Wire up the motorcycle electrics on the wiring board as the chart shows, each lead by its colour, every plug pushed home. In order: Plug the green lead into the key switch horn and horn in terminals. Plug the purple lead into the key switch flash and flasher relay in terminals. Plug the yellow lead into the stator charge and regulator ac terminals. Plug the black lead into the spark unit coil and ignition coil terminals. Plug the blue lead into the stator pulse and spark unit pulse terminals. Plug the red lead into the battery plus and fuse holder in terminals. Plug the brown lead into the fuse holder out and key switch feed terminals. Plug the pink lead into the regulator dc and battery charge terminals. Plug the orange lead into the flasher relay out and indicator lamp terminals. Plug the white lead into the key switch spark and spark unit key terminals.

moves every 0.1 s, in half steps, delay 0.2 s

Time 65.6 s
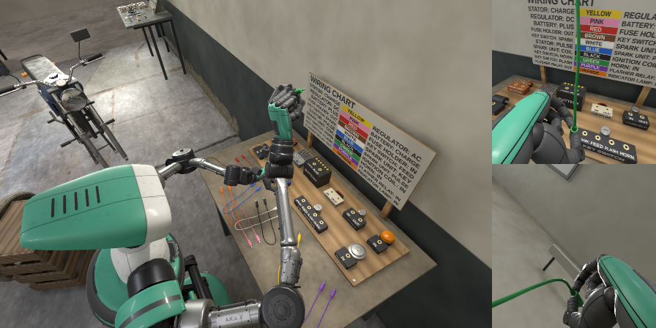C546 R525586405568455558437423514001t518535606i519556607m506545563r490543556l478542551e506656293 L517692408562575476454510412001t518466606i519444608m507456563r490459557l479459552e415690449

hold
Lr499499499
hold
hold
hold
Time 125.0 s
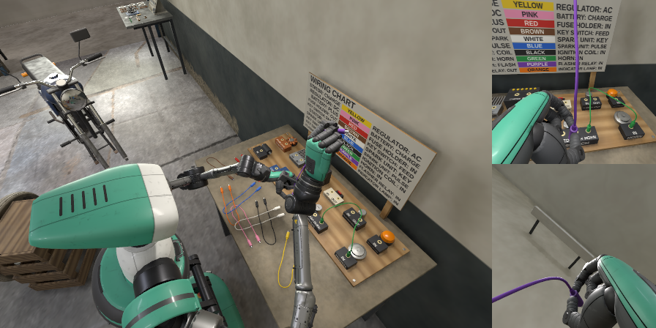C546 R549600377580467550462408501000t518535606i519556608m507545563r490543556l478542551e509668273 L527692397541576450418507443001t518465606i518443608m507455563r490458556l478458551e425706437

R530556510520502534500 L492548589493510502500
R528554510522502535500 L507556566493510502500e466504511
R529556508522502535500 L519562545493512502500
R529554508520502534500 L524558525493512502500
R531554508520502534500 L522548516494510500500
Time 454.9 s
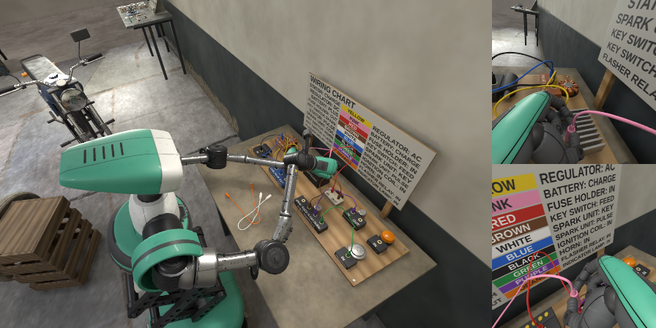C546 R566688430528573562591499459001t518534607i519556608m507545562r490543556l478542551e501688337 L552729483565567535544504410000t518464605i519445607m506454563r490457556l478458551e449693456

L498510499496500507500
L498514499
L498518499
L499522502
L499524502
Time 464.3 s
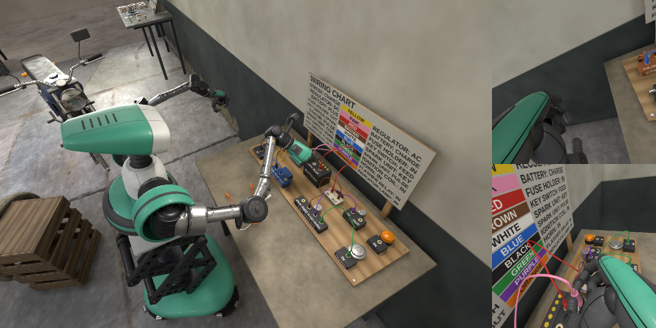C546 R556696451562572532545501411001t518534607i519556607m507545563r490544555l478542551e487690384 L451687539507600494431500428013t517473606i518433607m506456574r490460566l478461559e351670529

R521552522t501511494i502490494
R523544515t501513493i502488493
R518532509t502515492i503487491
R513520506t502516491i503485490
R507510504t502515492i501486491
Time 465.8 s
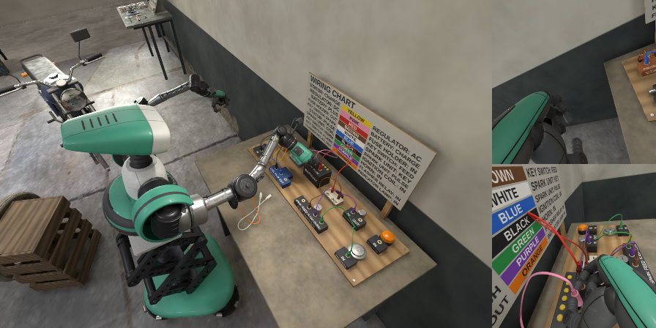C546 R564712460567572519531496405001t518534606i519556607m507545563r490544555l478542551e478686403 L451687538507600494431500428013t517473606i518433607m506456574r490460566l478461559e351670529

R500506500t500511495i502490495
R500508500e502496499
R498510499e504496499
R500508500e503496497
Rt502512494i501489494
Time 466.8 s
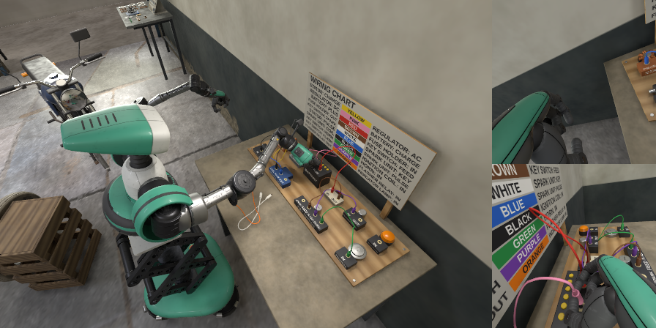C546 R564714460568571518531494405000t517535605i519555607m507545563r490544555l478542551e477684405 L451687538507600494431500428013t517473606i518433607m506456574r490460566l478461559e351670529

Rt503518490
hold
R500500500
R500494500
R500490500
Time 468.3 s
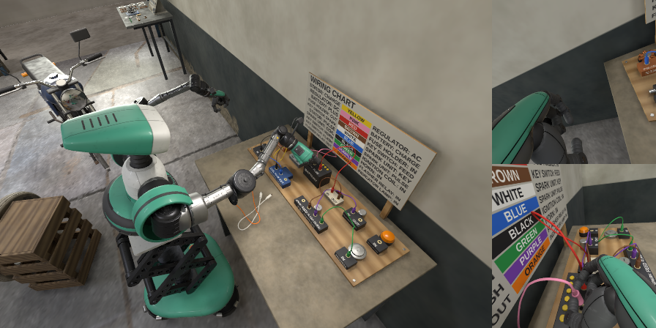C546 R564712461567572518531494405001t517535606i519555608m507545562r490544555l478542551e477683405 L451687539507600494431500428013t517473606i518433607m506456574r490460566l478461559e351670529

R502506499508500500500
R500506500
R500508500502500501500
R500510500
R498510499
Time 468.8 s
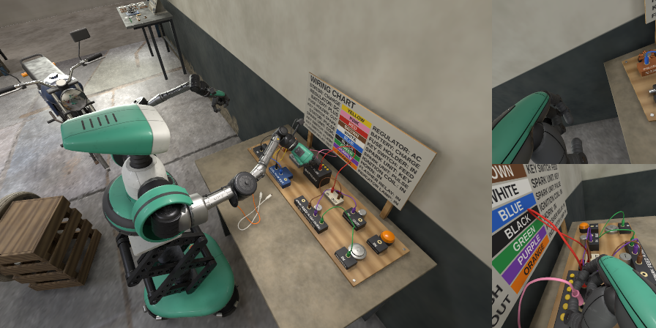C546 R565713461567571521531499405001t517535606i519555608m507545562r490544555l478542551e478684404 L451687539507600494431500428013t517473606i518433607m506456574r490460566l478461559e351670529

R498510499
R501508498
Rt501511495i502489494m500500501
Rt501513494i502488493
Rt501515493i503486492
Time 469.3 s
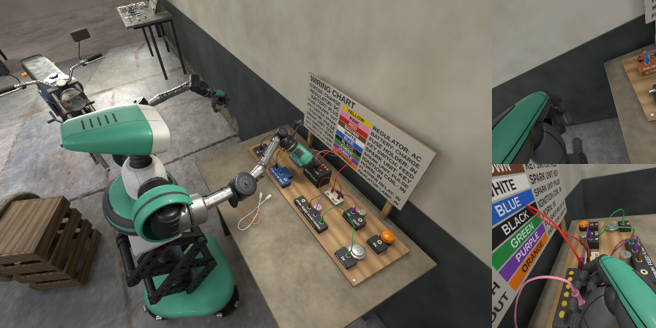C546 R564715461567571522531499405000t518535606i519555608m507545562r490544555l478542551e478685404 L451687538507600494431500428013t517473606i518433607m506456574r490460566l478461559e351670529

Rt502517491i503485490
Rt502518490i504483489
Rt502519489
R498504499t502518490
R496504499
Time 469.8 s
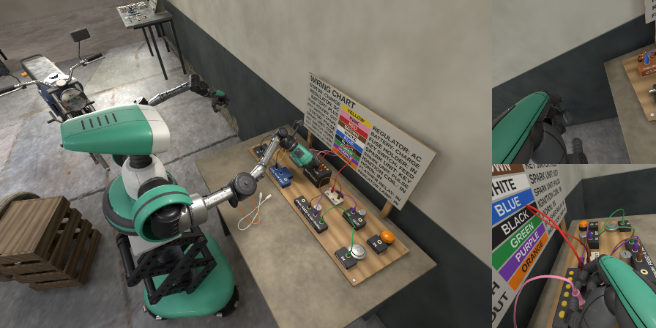C546 R564715461567571522531500405000t518536605i519555607m507545563r490544555l478542551e478685404 L451687539507600494431500428013t517473606i518433607m506456574r490460566l478461559e351670529

R496506499
R494506498
R494508498
R497512497
R499516498
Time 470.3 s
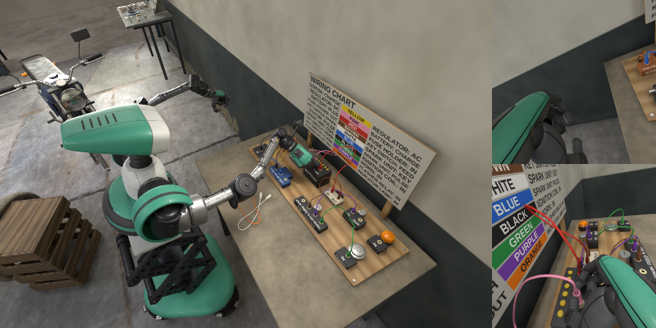C546 R563715461568570522531500405000t517536605i519555607m507545563r490544555l478542551e479686403 L451687538507600494431500428013t517473606i518433607m506456574r490460566l478461559e351670529

R500518500
R500522500
R498524499
R498524499
R498526499
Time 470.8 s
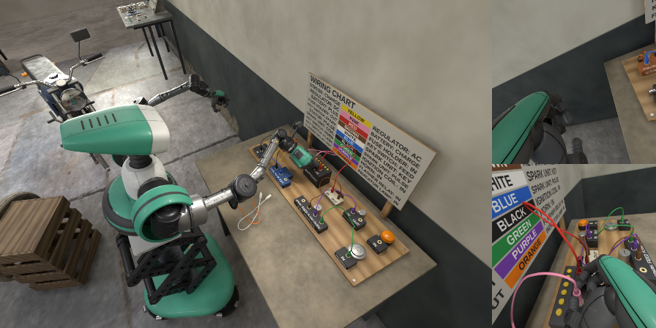C546 R563717461568570522531499405000t518536605i519555607m507545563r490544555l478542551e478686403 L451687538507600494431500428013t517473606i518433607m506456574r490460566l478461559e351670529

R498528499
hold
hold
hold
R499516498t501509496i502491495 L517506492502508501500t500497500i500502500
R501506498t500500501i500499500 L532512480503516503500t500495499i500504499m500500499r500500499
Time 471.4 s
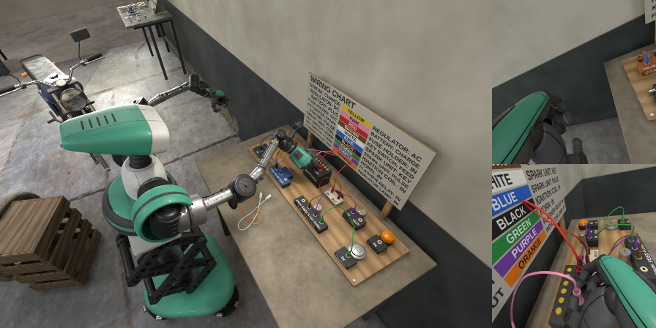C546 R563717461568570522531499405000t519536604i519555607m507545563r490544555l478542551e478687403 L451687538507600494431500428013t517473606i518433607m506456574r490460566l478461559e351670529

R500500500t500499500i499500500 L554520467503526503500t500498500i500501500m500500501r500499500
R498496499t499498500i499501500 L568524456505532503500t500498499i500502499m500500501r500499500
R487490494t500498500i500501499 L576528448507536504500t501492497i502508497m500500498r500500498l501500498
R474484489501500498500t500497500i500501499 L579526445507540504500t500501500i500500501m499500500r500501500l501500500
R463468484501500496500t499491500i499510499m500499504r500498504l501498502 L579526445508540502500t501496499i501505499m500500499r500500499l500500499
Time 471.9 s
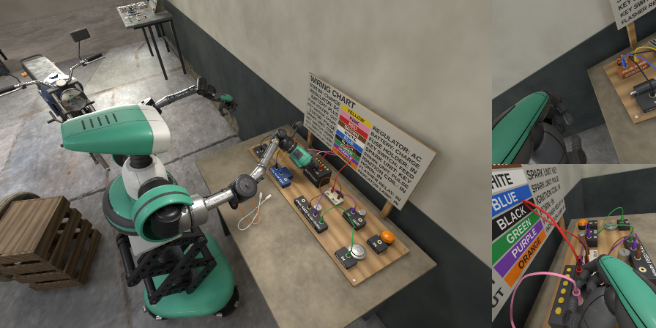C546 R562716460567571522531499405003t519533605i518558608m507545563r490544555l478542551e479687402 L464692530503600497417500445005t518467605i518438606m506456574r490459565l479461559e363674529

R458454480t499492501m500498507r500499503l500499502 L574526448508538502500t500504502i499497502m500500501r500500501l500500501
R455432475498496499500t499496501m500498508r500498506l500499504 L564524453506534502500m500500501l500500501e559506489
R455420467495488503500t499500501m500500506r500499504l500499503 L554518461506528502500
R460426450488474507500i500500501m500501504r500500504l501498504e534494420 L539512471504520501500
R466446435480460511500r500500503l501499503e536496396 L527508478502514501500
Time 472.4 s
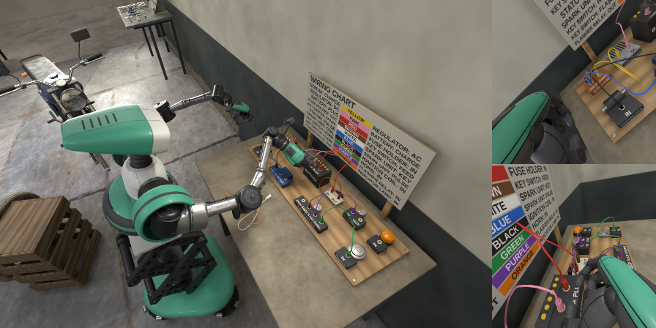C546 R552703455567570524535498406015t517526606i517568607m507543571r490541561l478540555e484690390 L482698518499600502404500473007t518469606i518437608m506457574r490460566l479461559e379677527

R476466429475452514500m500500502l501500504 L514504487
R481478431475448514500r500500502l501500502
R485484434475448514500r500499501 L500500500501500498500
R485484434475448514500r500499501
R487484434475448514500
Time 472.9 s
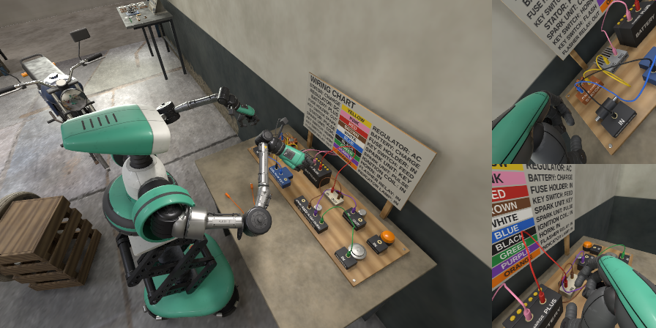C546 R545695439548582532569488429014t517526606i517568608m507544574r490541565l479539559e490690363 L486699515499600503402500480008t518469606i518437608m506456574r490460566l479461559e383678526

R485484434475448514500r500500501e492476400
R484484436476450512500e486472405
R482482437476450512500e482470412
R484484438475448514500 L498500499
R484486438475448514500
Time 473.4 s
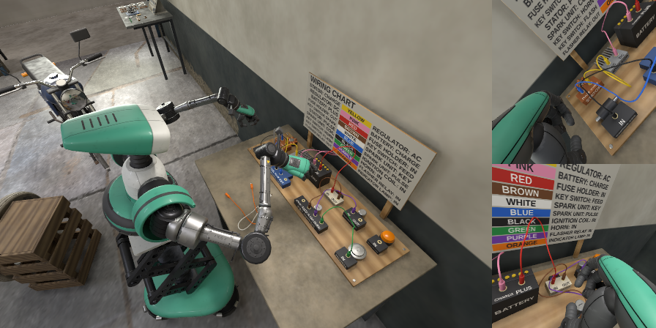C546 R540691422524593529594486469014t517526606i517568608m507544574r490541566l479539559e488684339 L486699515500600503402500480008t518469606i518437608m506456574r490460566l479461559e383677526

R485486440477450515500
R485488442478452513500
R487488449480458511500
R491490456483464510500
R494492467488474507500
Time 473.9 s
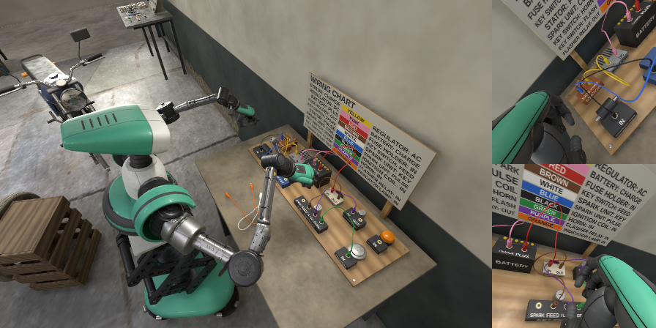C546 R536689408505598517599493510014t517526606i517568608m507544574r490541566l479539559e483679325 L485699515500600503402500480008t518469606i518437608m506456574r490460566l479461559e383678526

R496494478492482506500
R497496489495490503500
hold
hold
hold
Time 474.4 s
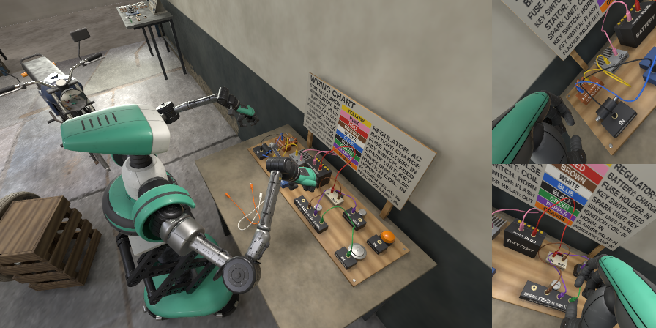C546 R534687402498600509596500528014t517526606i517568608m507544574r490541566l479539559e480676320 L485699515500600503402500480008t518469606i518437608m506456574r490460566l479461559e383678526

B499498500
B495494498
B489486496
B482479494
B477472493
B473467491
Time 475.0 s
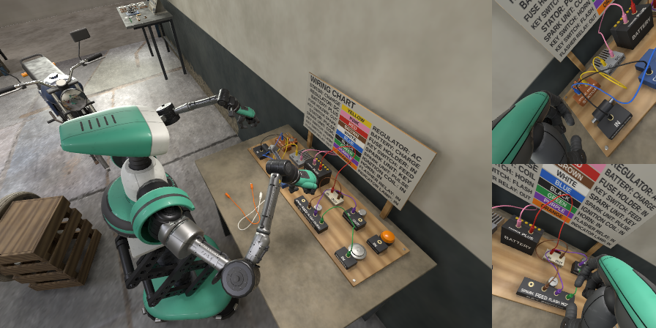C546 R534687397498600508596500527014t517526606i517568608m507544574r490541566l479539559e479676316 L486700511500600503402500480008t518469606i518437608m506456574r490460566l479461559e383678523

B470462489
B467459488
B465458488
B465458489
B467459489
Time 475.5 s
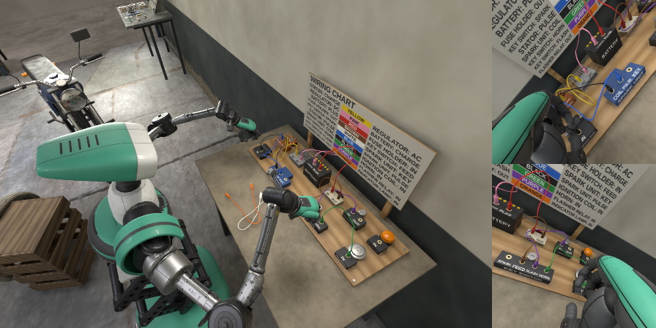C546 R530687368498600509597500524014t517526606i517568608m507544574r490541566l479539559e473676291 L486700483500600503401500484008t518469606i518437608m506456574r490460566l479461559e384678501

B470462490
B473467491
B477473492
B483479494
B489486496
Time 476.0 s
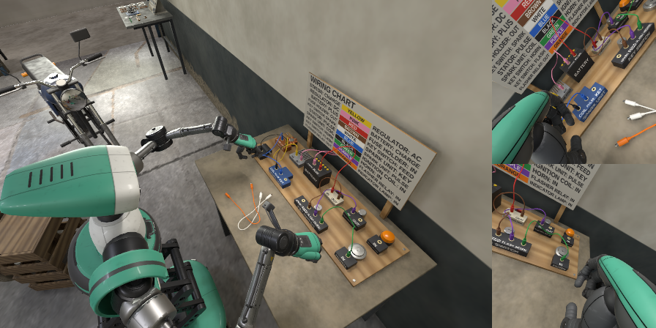C546 R525687336498600509598500520014t517526606i517568608m507544574r490541566l479539559e464676259 L485699453500600504401500488008t518469606i518437608m506456574r490460566l479461559e383678472

hold
hold
R500500506
hold
hold
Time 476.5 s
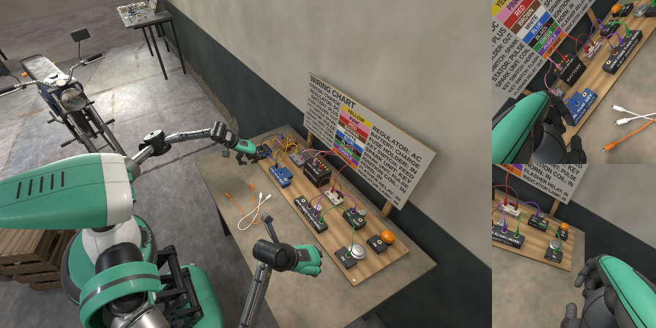C546 R524687331499600509598500519014t517526606i517568608m507544574r490541566l479539559e463676254 L485699448500600503401500488008t518469606i518437608m506456574r490460566l479461559e383677468

hold
hold
hold
L499516502
L500536500
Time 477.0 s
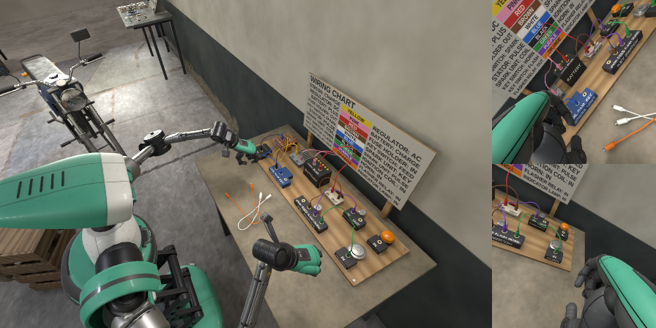C546 R524687331499600509598500519014t517526606i517568608m507544574r490541566l479539559e463676254 L485699448500600503401500488008t518469606i518437608m506456574r490460566l479461559e383677468

L502562501500502500500
L502578501
L501590502500502500500
L499592502500502500500
L499582502500504500500
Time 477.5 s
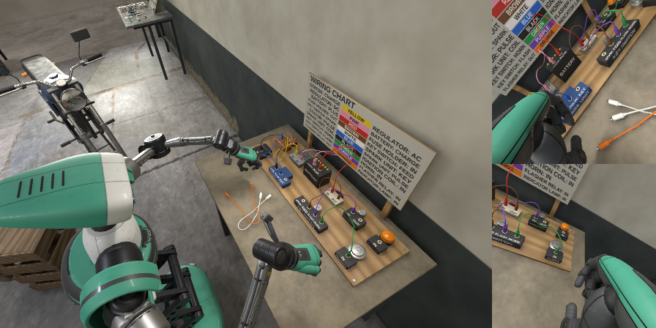C546 R524687331499600509598500519014t517526606i517568608m507544574r490541566l479539559e463676254 L485713448500600503401500489008t518469606i518437608m506456574r490460566l479461559e382682468

L498566499
L498546499
L498532501e494504500
L499516502
hold
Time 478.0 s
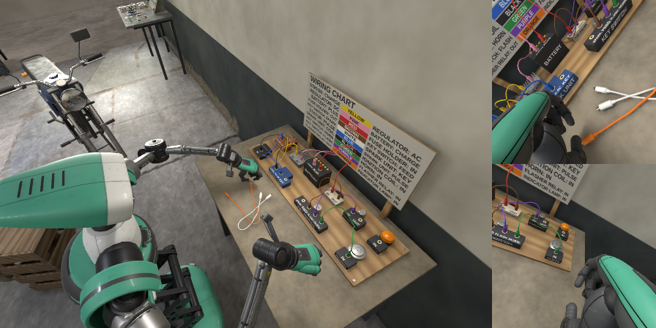C546 R524687331499600509598500519014t517526606i517568608m507544574r490541566l479539559e463676254 L485731449499600503400500491008t518469606i518437608m506456574r490460566l479461559e379689467

hold
hold
L498518499
L500536500500502500500
L498546499
L500542500
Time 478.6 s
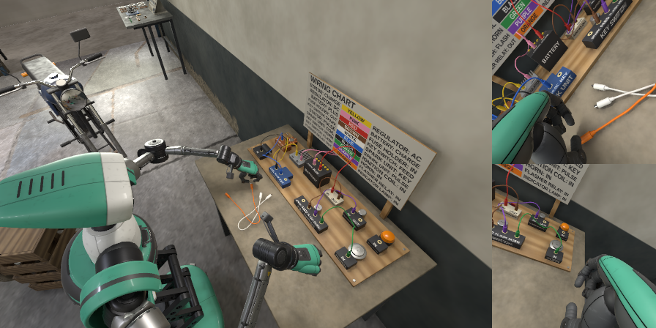C546 R524687331499600509598500519014t517526606i517568608m507544574r490541566l479539559e463676254 L485734449500600503400500491008t518469606i518437608m506456574r490460566l479461559e379689467

L498536499
L498526499
L498520499
L500514500
L502508501
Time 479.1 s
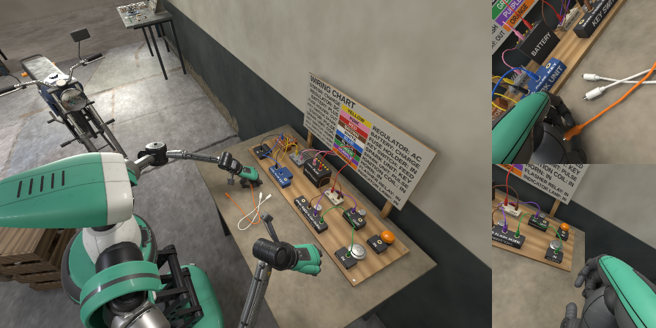C546 R524687331499600509598500519014t517526606i517568608m507544574r490541566l479539559e463676254 L485743449500600503400500492008t518469606i518437608m506456574r490460566l479461559e378692466

L500504500
hold
hold
Lt500495500i500504501
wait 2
Lt500498500i501505500
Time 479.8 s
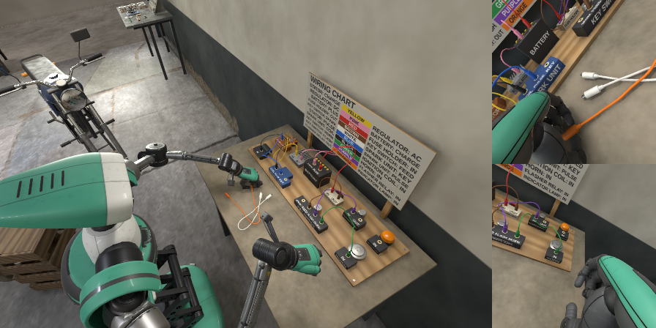C546 R524687331499600509598500519014t517526606i517568608m507544574r490541566l479539559e463676254 L485744449500600503400500492004t518467606i518439607m506457574r490460566l479461559e378693466

Lt500499498i501503498
L498502499t501492495i502509495m500500497r500500498l500500498
Lt502485491i503514491r500500497l501500497
Lt502484491i503515491m500500497r500500497
Lt502483491i503516491m500500497r500500497l501499497
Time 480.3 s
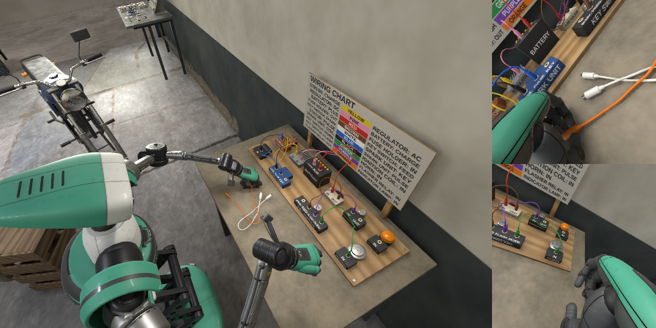C546 R524687331499600509598500519014t517526606i517568608m507544574r490541566l479539559e463676254 L485744449500600503400500492000t518465605i519442606m506457573r490460565l479461559e378693466

Lt502484492m500500497r500500497
Lm500500497r500500497l500500498
Lm500500497r500500497l500500498
L500498500
L498490499m500500497r500499497l500499498
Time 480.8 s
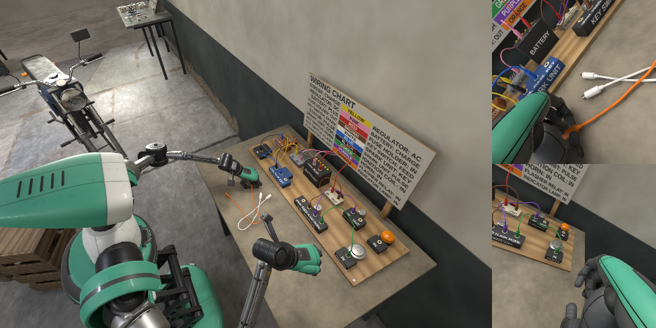C546 R524687331499600509598500519014t517526606i517568608m507544574r490541566l479539559e463676254 L485744449500600503400500492000t518463605i519443607m506456568r490460560l479460554e378693465

L498480499
L501464496503502497500
L503454490504504493500i503516489m500499498r499499499l500499499
L505444481506506485500
L508442471508510479500
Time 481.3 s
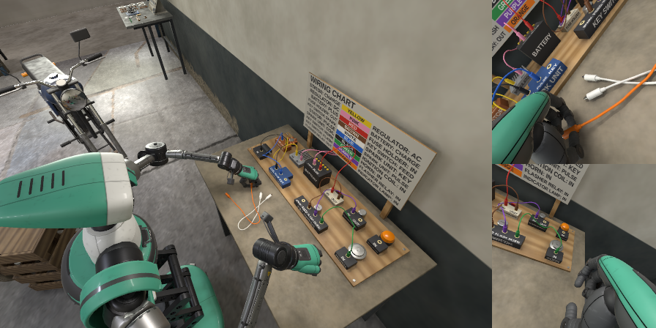C546 R524687331499600509598500519014t517526606i517568608m507544574r490541566l479539559e463676254 L485739448501600504400501493000t517463605i519443607m506456564r490459557l479459552e378691466

L511442466509512473500r500498499
L512444464510512470500
L512444464512512470500
L514444462512512470500
L514442462512514470500
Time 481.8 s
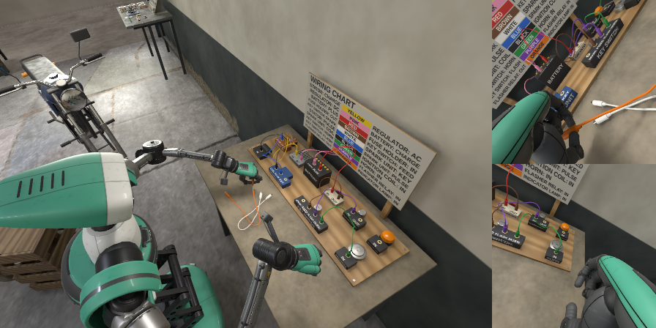C546 R524687331499600509598500519014t517526606i517568608m507544574r490541566l479539559e463676254 L488726442520597510402520501000t517463605i518443607m506455563r490457556l478458551e375690467

L512442462512514470500
L512444464512512470500e496500501
L512448462511512468500e498502499
L512446464511512468500
L510446463510514470500
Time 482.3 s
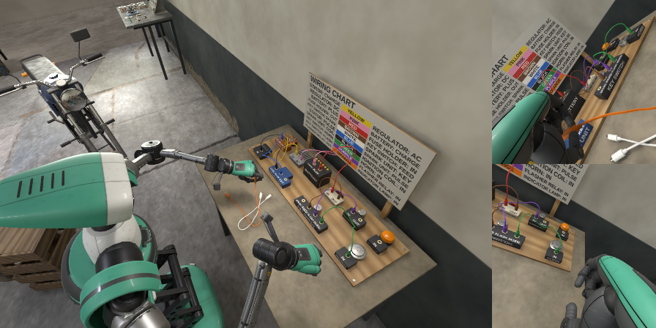C546 R524687331499600509598500519014t517526606i517568608m507544574r490541566l479539559e463676254 L492711433545587517411543515000t517463605i518443607m506455563r490457556l478458551e374691467

L511442466512514470500
L511442466512512470500
L511442466512512470500
L511444466510512472500
L513444468510512472500
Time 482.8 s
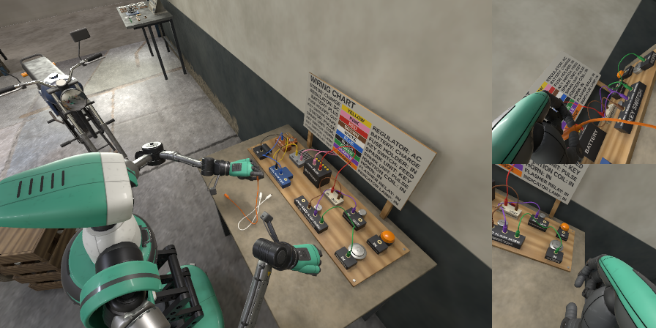C546 R524687331499600509598500519014t517526606i517568608m507544574r490541566l479539559e463676254 L497695423571568519430564531000t517463605i518443607m506455563r490457556l478458551e375693466

L513446468510512472500
L513446468512512472500
L515444469512510472500
L515444467510510472500
L515444467510512472500
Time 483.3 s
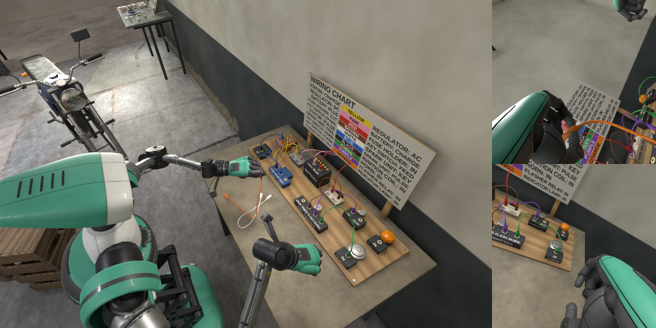C546 R524687331499600509598500519014t517526606i517568608m507544574r490541566l479539559e463676254 L500682415585549517449574543000t517463605i518443607m506455563r490457556l478458551e378696464

L515446469511512474500
L514444471511512474500
L512444470510512472500
L510444470510512472500
L511444468510510472500
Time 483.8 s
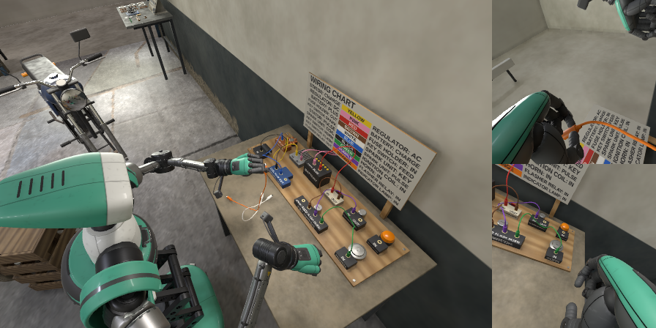C546 R524687331499600509598500519014t517526606i517568608m507544574r490541566l479539559e463676254 L505665406596524511474579556000t517463605i518443607m506455563r490457556l478458551e386701458

L512444470509510473500
L513456476508508479500t504485492
L509466484507508483500
L505482491
L501494498
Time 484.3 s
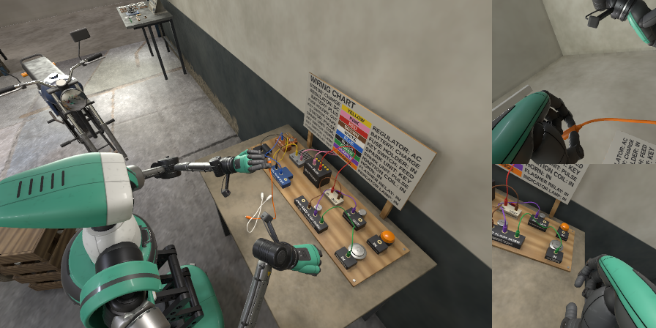C546 R524687331499600509598500519014t517526606i517568608m507544574r490541566l479539559e463676254 L508652399600503504496577564000t518463605i519443607m506455563r490457556l478458551e394704452

hold
hold
hold
hold
hold
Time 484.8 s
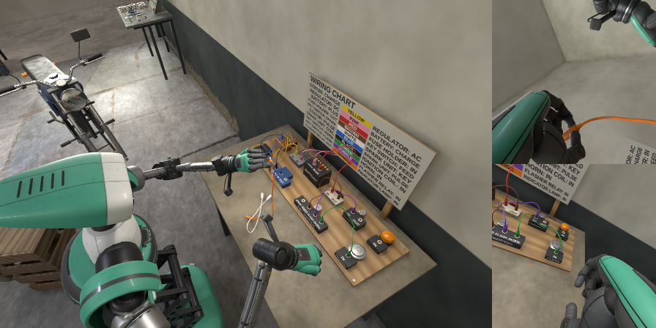C546 R524687331499600509598500519014t517526606i517568608m507544574r490541566l479539559e463676254 L508650399600500502499577564000t519463605i519443607m506455563r490457556l478458551e394704452

hold
hold
hold
hold
hold
